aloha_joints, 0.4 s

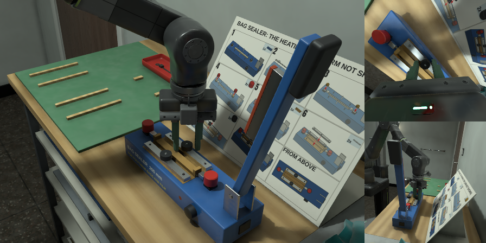R joints -76 51 68 0 61 106, 268 559 79, 0 0 -100, 51 86 0, 34. Torso joints 472. Base. Camera 816 198 571, -70 45 -55, 53 85 1
[-1.324, 0.888, 1.194, -0.002, 1.062, 1.856, 0.31, 0.472, 0.000, 0.000, 0.000]

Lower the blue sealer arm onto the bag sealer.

[-1.324, 0.855, 1.180, -0.008, 1.107, 1.846, 0.45, 0.472, 0.000, 0.000, 0.000]
